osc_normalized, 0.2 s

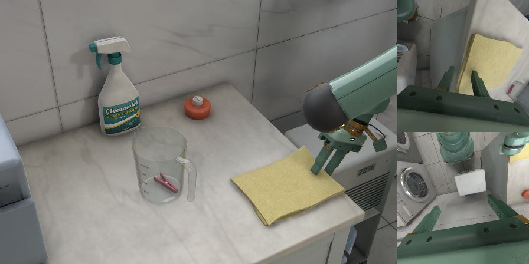R 377 6 1205, 0 0 -100, 0 100 0, 110. L 257 346 808, 0 48 -88, 0 88 48, 40. Camera -478 1116 1750, 67 -39 -63, -49 -87 1

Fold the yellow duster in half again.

[0.000, 0.000, 0.000, 0.000, 0.000, 0.000, -1.00, 0.005, -0.021, 0.011, 0.002, -0.006, -0.002, 0.42]
